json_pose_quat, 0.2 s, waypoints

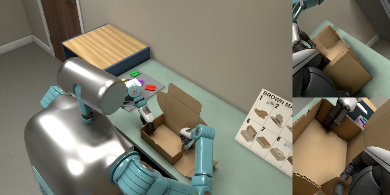R 488 -93 45, 1 0 -100, 32 95 0, 0, tips 19 36 107, 20 50 107, 6 45 62. L 438 114 27, 0 -12 -99, 3 99 -12, 4, tips 16 -37 122, 22 -56 125, 5 -56 124. Base. Camera -238 -596 1146, 50 54 -67, 73 -68 0
{"right": {"position": [0.488, -0.093, 0.045], "rotation": [0.003, 0.162, 0.987, 0.001], "gripper": 0.000, "thumb": [0.019, 0.036, 0.107], "index": [0.020, 0.050, 0.107], "middle": [0.006, 0.045, 0.062]}, "left": {"position": [0.438, 0.114, 0.027], "rotation": [0.001, -0.017, -0.998, 0.062], "gripper": 0.004, "thumb": [0.016, -0.037, 0.122], "index": [0.022, -0.056, 0.125], "middle": [0.005, -0.056, 0.124]}, "base": [0.000, 0.000, 0.000]}

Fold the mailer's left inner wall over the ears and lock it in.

{"right": {"position": [0.489, -0.093, 0.044], "rotation": [0.003, 0.161, 0.987, 0.002], "thumb": [0.021, 0.053, 0.099], "index": [0.024, 0.034, 0.090], "middle": [0.006, 0.045, 0.063]}, "left": {"position": [0.438, 0.114, 0.025], "rotation": [0.001, -0.018, -0.998, 0.056], "gripper": 0.000, "thumb": [0.018, -0.061, 0.112], "index": [0.020, -0.036, 0.116], "middle": [0.005, -0.048, 0.121]}}
